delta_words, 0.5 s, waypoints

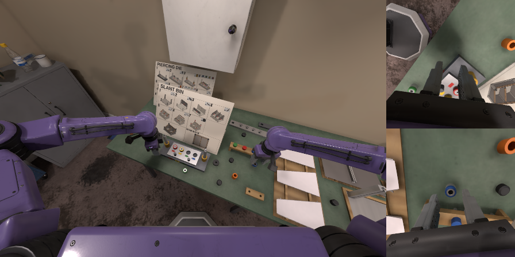R 323 615 273, 0 100 0, -100 0 4, 44. L -181 581 318, 0 100 0, -13 0 99, 31. Base. Head 0 52. Camera 672, 0 79 62, 100 0 0

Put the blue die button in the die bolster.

R down 31 tipaway 0 L right 0 B500500500
